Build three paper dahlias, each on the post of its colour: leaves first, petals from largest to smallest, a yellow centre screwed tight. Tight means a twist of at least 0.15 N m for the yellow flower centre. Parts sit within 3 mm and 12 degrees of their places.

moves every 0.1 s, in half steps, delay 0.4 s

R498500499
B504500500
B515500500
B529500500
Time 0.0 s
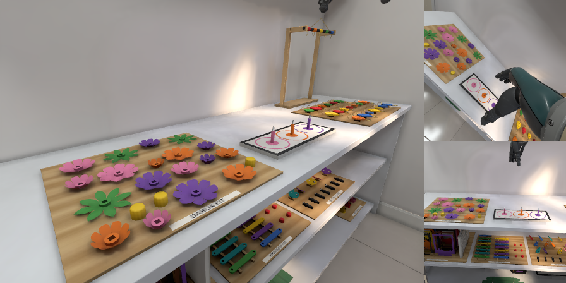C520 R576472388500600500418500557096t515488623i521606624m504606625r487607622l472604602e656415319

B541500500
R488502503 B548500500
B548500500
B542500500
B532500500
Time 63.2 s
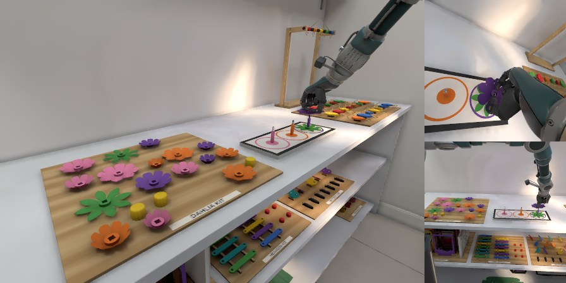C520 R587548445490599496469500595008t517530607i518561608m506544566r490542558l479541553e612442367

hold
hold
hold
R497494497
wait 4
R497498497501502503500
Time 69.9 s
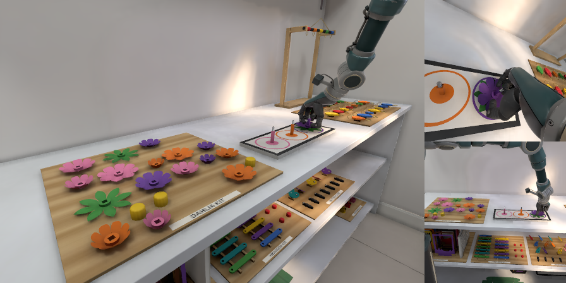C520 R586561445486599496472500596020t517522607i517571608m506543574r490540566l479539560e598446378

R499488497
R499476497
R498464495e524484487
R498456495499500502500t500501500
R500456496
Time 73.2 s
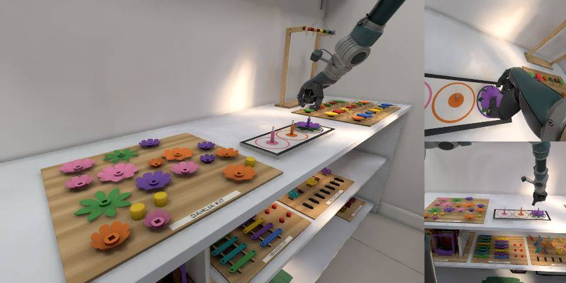C520 R579543439487599497474500596018t517524607i517570608m506543574r490540566l479539560e612432367

R435500444499506497500
R428500441499506497500
R427500438501506498500
R428500437501506498500
R428502437499506497500
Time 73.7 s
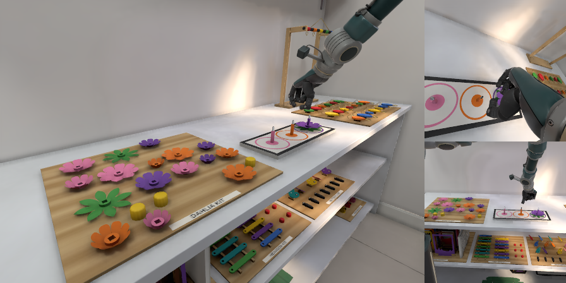C520 R566541427489599498479500598018t517524607i517570608m506543574r490540566l479539560e616434363

R428502437499506497500
R427500438499506497500
R425500438501506498500
R425502438501506498500
R425502438499506497500
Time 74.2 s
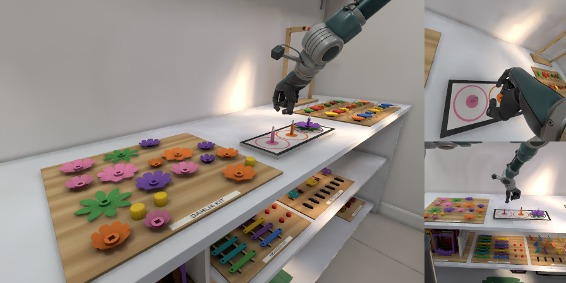C520 R546542411491600498484500599018t517524607i517570608m506543574r490540566l479539560e612438367

R424500439500506496500
R424498439500506496500
R426500440499506497500
R425502442501506498500e401526539
R425502442501506498500
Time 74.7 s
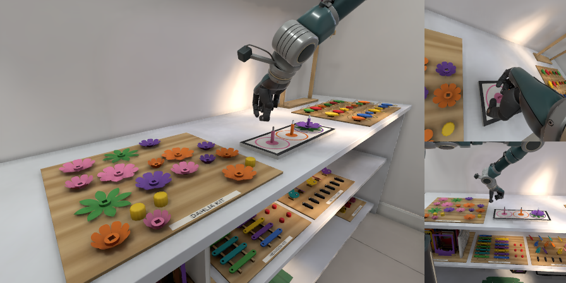C520 R526542396493600499490500600018t517524607i517570608m506543574r490540566l479539560e596444380

R425502442501506498500
R428506441500506496500
R425508442500506496500e388530509
R424510444499506497500
R425512447501506498500
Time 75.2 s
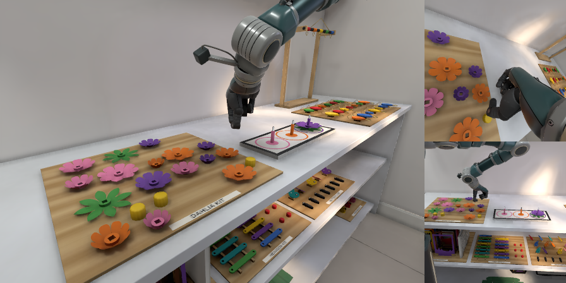C520 R508542382495600500495500600018t517524607i517570608m506543574r490540566l479539560e575451388

R431516449501506498500e404530483
R437516450501504498500
R443514457501504498500
R449516462499504497500
R454514466499504497500
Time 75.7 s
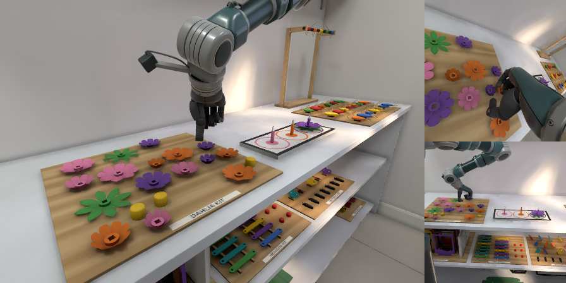C520 R486545367498600500502500600018t517524607i517570608m506543574r490540566l479539560e540462389

R458512468500504500500e451516478
R464510473
R470508478501502498500
R478506481
R483506484
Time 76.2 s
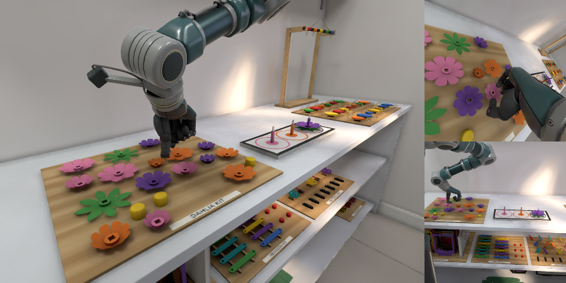C520 R473549357500600500505500600018t517524607i517570608m506543574r490540566l479539560e526467383

R487504490
R493502492
hold
R499498497
hold
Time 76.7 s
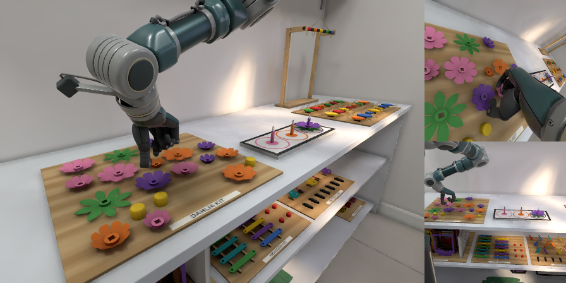C520 R465552352501600500507500600018t517524607i517570608m506543574r490540566l479539560e517471378

hold
R501500498500502500500
hold
Rt500500501i500501502
Rt500495508i500508510m499501511
Rt502482516i502521517m498510532
Rt500471516i502530514m499538547
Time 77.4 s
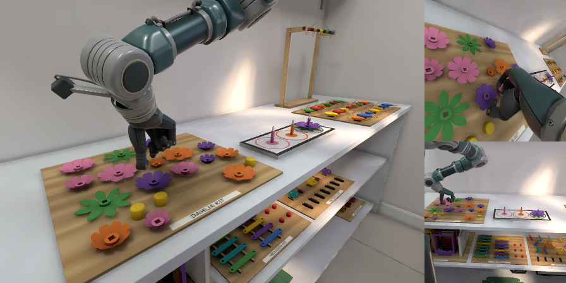C520 R464552352501600500508500600018t517524607i517570608m506543574r490540566l479539560e516471378

Rt500471509i505526506m501560538
Rt498481501i506513499m502545519
Rt497492498i505505499m502526502
Rt498497499m500511499
hold
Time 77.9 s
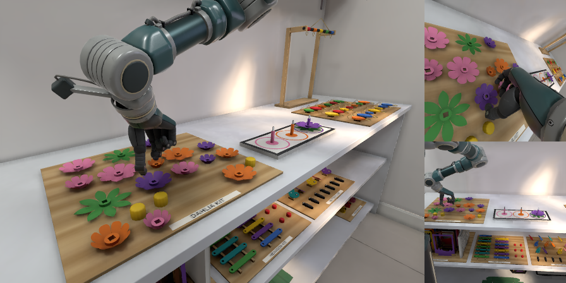C520 R464552352501600500508500600050t519508622i518592625m505553607r490540566l479539560e516471378

hold
hold
hold
Re507510499
R500498496e527534494
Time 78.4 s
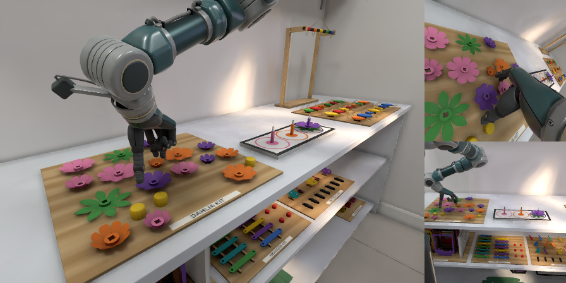C520 R464552352501600500508500600096t515488623i524606624m506606625r490540566l479539560e516471378

Re540556489
Re543562487
Re541562481
Re541558477
Re538558473
R501500498e535556470
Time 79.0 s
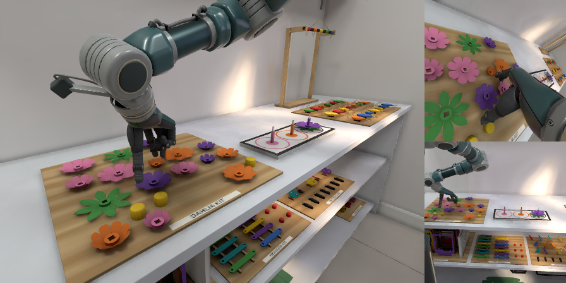C520 R464552351501600500508500600096t515488623i524606624m506606625r490540566l479539560e523481376

Re535554465
Re533552460
Re530552459
Re520534470
hold
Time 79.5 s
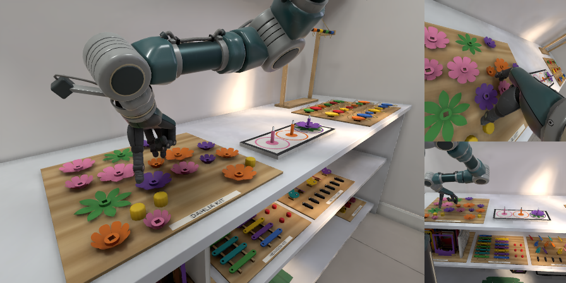C520 R464552352501600500508500600096t515488623i524606624m506606625r490540566l479539560e532496368

hold
hold
hold
R501506498t500502501i500494501m500497500
R503514499t500504501i500493501m500495500
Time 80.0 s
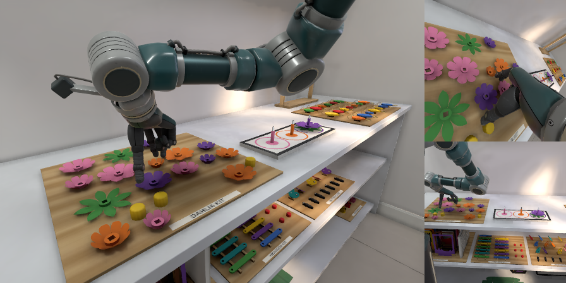C520 R464552351501600500508500600096t515488623i524606624m506606625r490540566l479539560e536503362

R503518499502500501500t500505501m500495500
R502514501t500505501i500497500m500498500
R501508498t500513503i500494502m500494501r500501498l500500498
Rt500501500i500500501m500499500r500501500l500500499
Rt500506502i500497501m500496501r500500499l500500499
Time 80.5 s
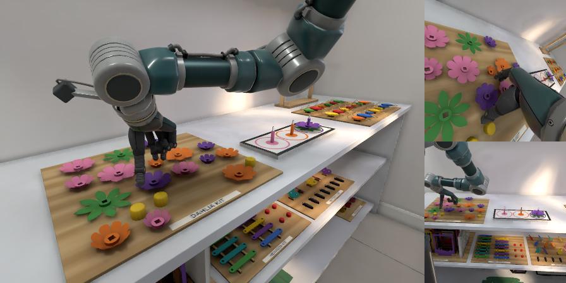C520 R464554352500600500508500600095t516491624i524599625m506602625r490540566l479539560e537504361

R501500498t500510502i499495501m500494500r500500497l500500498
Rt500516502i499492501m500491500r500500497l501500497
Rr500500497
Rt500487497i501508498m500506499r500500503l500500503
Rr500500502l500500502
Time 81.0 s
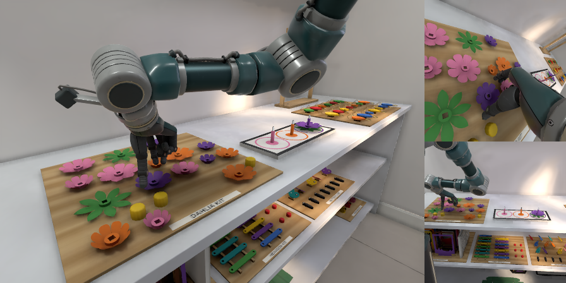C520 R464556352500600501508499600080t515501626i524595627m506596626r490540565l479539558e537504361

Ri501508498r500500502
Rr500500501l500500501
hold
hold
hold
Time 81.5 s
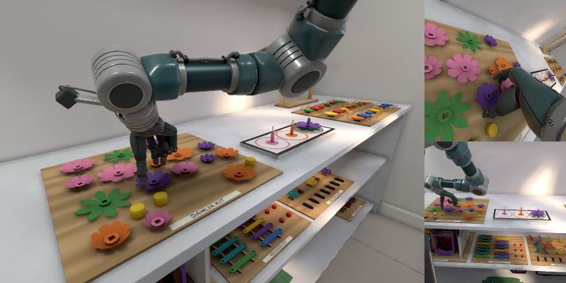C520 R464556352500600501508499600088t515496625i524599625m506598625r490540565l479539558e537504361

R501502498
R502506496
R502510496
R500510496
R500508496
R501508498
R501510498
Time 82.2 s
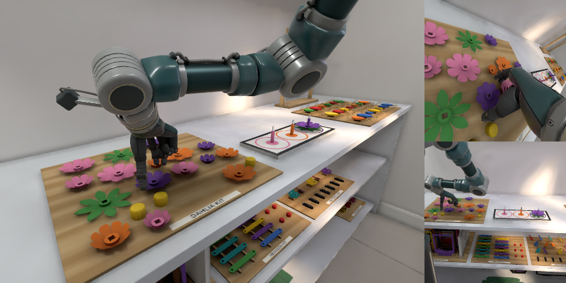C520 R465557352500600501508499600090t515494624i524599625m506599625r490540566l479539559e538504361

R501510498
R502508496
R501504498
R499502497
R499502497
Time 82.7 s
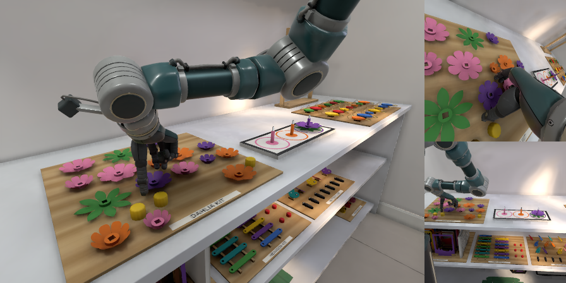C520 R465560352500600501508499600090t515494624i524599625m506599625r490540566l479539559e538505360

hold
hold
R501500498
hold
hold
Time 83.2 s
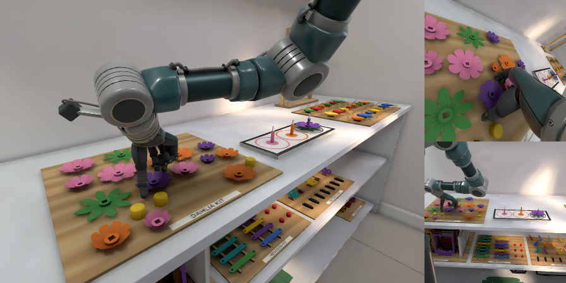C520 R464561352500600501508499600090t515494624i524599625m506599625r490540566l479539559e538506360

hold
Rt500505500i500494500m500494500
hold
Ri500495500m500494501
Rt499504500i500495500m500494501
Rt499504500i500494500m500495500
Rt500504500m500495500
Rt500501500i500499500m501500500
Rt500505501i499499501m500499500r500500499l500501499
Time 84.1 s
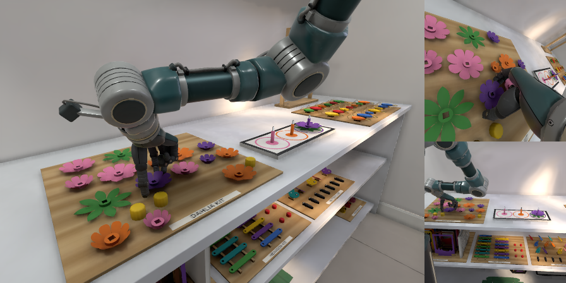C520 R464561352500600501508499600079t516499625i524593625m506592625r490540566l479539559e538506360

Rr500500497l500500498
Ri499497500m500498499l501500497
Ri500496500m500497500r500500497l500500497
Rr500501498
Rl500501499
